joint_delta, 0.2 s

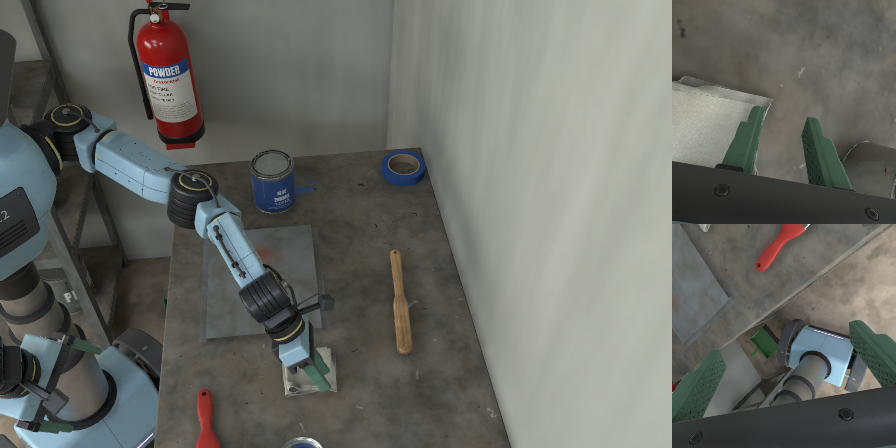R joints 94 32 -68 76 -73 94 -151, 521 -120 244, 0 46 -89, 34 -84 -43, 110. L joints 81 13 -73 38 53 -66 74, 730 214 60, 52 10 -85, 64 -70 31, 35. Torso joints 279. Camera 1180 -278 1158, -45 53 -72, 78 63 -1

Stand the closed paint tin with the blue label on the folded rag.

R501499500499500501500500 L508519530499559498515505 T499
